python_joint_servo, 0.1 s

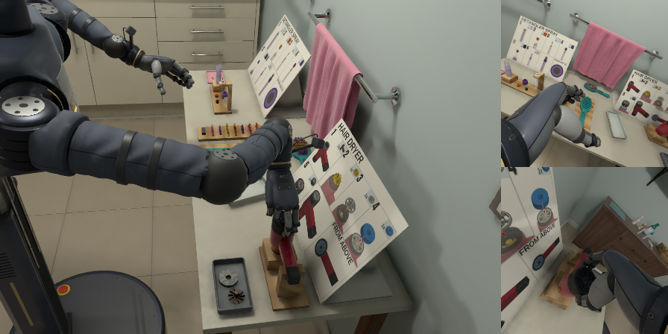R joints 82 26 -101 78 67 -106 150, 570 -235 151, 0 0 -100, -12 -99 0, 51, tips 8 14 124, 26 79 125, 8 81 125, -10 43 56, -22 42 51. L joints 75 106 -110 134 -33 -8 173, 401 303 252, 34 -76 -54, -91 -41 0, 88, tips 15 5 124, 21 -98 126, 4 -98 125, -13 -99 122, -28 -99 105. Torso joints 743. Base. Camera 229 -886 909, 27 73 -63, 95 -30 6
right.servo_j([1.423, 0.459, -1.768, 1.359, 1.168, -1.852, 2.619])
right.gripper.move(0.051)
right.move_thumb(0.008, 0.014, 0.124)
right.move_index(0.026, 0.079, 0.125)
right.move_middle(0.008, 0.081, 0.125)
right.move_ring(-0.010, 0.043, 0.056)
right.move_little(-0.022, 0.042, 0.051)
left.servo_j([1.301, 1.858, -1.921, 2.342, -0.571, -0.141, 3.014])
left.gripper.move(0.088)
left.move_thumb(0.015, 0.005, 0.124)
left.move_index(0.021, -0.098, 0.126)
left.move_middle(0.004, -0.098, 0.125)
left.move_ring(-0.013, -0.099, 0.122)
left.move_little(-0.028, -0.099, 0.105)
torso.move(0.743)
base.move(0.000, 0.000, 0.000)

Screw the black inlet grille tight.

right.servo_j([1.421, 0.459, -1.763, 1.356, 1.178, -1.856, 2.628])
right.gripper.move(0.047)
right.move_thumb(0.007, 0.013, 0.124)
right.move_index(0.026, 0.080, 0.125)
right.move_middle(0.009, 0.082, 0.125)
right.move_ring(-0.010, 0.043, 0.055)
left.servo_j([1.304, 1.860, -1.924, 2.342, -0.573, -0.140, 3.015])
left.gripper.move(0.089)
left.move_index(0.021, -0.099, 0.125)
left.move_little(-0.027, -0.099, 0.105)
